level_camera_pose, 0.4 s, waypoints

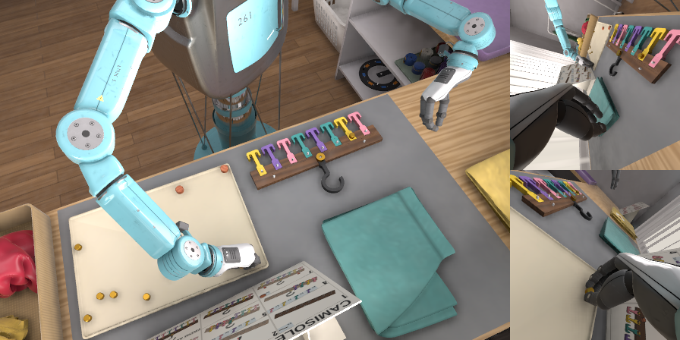R -73 858 222, 0 100 0, 98 0 22, 7, tips 15 36 124, 24 57 126, 6 57 125. L 422 734 539, 18 86 -47, 86 10 51, 10, tips 15 -34 124, 21 -59 125, 4 -59 125. Base. Camera 880, -4 87 49, 100 5 0
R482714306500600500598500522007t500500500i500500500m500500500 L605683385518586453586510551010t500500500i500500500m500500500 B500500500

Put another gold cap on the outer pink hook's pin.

R482713306500600500598500522000t502519493i498490496m500490496 L606683385518586453586510551010
